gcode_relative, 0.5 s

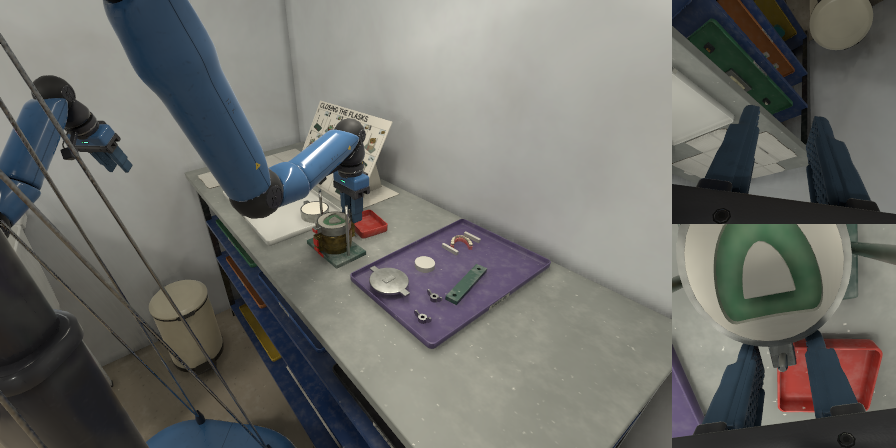R 474 -396 90, 0 0 -100, 70 71 0, 34. L 417 217 250, 42 0 -91, 2 100 1, 38. Base. Camera -365 -518 580, 84 17 -52, 16 -99 -6

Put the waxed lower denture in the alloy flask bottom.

T1 G91 G1 X-0.3 Y-24.7 Z74.8 A-4.9 B-5.7 C4.8 S33.5
